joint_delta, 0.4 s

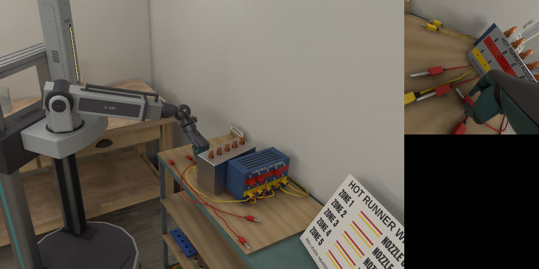R joints -37 77 50 -37 -60 59, 570 278 882, -2 -14 -99, 98 -18 1, 1, tips 15 34 121, 15 68 122, 7 33 70, -8 29 65, -17 31 57. Torso joints 704. Base. Camera 1206 -1182 1884, -35 80 -48, 92 40 1

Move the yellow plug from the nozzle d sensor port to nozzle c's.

R500500500500500500509t500493501i500503500m500501509r500500508l499500507 B500500500
